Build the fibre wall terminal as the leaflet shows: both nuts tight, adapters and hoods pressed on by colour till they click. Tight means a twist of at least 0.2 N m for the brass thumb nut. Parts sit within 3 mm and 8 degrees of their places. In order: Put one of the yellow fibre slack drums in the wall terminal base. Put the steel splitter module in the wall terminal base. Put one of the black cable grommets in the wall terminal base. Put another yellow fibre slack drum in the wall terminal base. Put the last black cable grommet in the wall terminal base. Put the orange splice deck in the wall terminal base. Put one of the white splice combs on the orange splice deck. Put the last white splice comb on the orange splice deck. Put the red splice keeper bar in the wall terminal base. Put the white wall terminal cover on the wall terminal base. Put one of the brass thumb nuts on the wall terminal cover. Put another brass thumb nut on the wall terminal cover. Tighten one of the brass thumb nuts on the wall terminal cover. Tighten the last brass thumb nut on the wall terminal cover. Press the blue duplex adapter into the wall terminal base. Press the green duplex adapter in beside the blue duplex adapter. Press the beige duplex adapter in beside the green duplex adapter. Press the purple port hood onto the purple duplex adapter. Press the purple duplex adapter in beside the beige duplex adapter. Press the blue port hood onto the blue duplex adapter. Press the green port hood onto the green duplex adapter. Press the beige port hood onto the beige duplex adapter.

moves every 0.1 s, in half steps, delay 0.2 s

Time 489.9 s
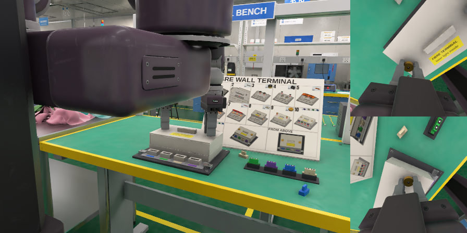C512 R533555446500600500490500401025e524437411 L495556467501600500490500400025e469440438

R501500498500608500500 L499502497500608500500
R501500498500608500500 L498502499500608500500
R500500496500606500500 L498502499500608500500
R500500496500608500500 L498502499500608500500
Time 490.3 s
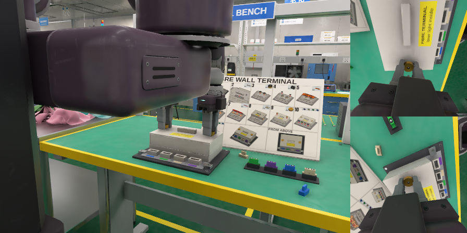C512 R533555446500600500421500439025e524438411 L495556466500600499421499438025e469440438

R500500496500600500500 L498502499501600498500
R499498495499560502500 L498502499501562498500
R499498495499522502500
L498502499502504501500
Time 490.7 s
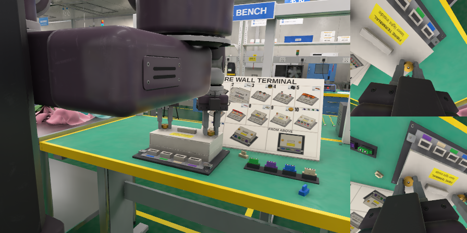C512 R534555447500600501400500501025e524438411 L495556466500600499400500501025e469441438

hold
hold
R498498499500500500500 L498498499
hold
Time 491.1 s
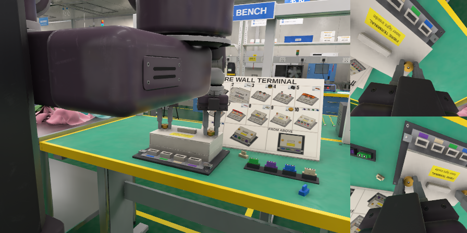C512 R534555447500600501400500503025e524438411 L495556466499600499400499503025e470441438

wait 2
R498498496498452499515 L499500497500454500514
R499500495498406499510 L499502497500408500510
R500500493500394500500 L499502497500394500500
R500500493502394501500 L499498497500392500500
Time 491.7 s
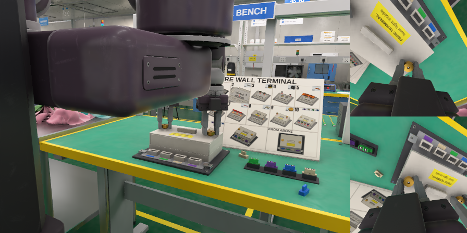C512 R533555446500600500402500479040e524438411 L495556466500600499402499479036e469440438

R499498495500392500500 L499496497500392500500
R499498497500390500500 L498498499500392500500
R499498497500392500500 L500500500500392500500
R499498497500392500500 L500500500500392500500
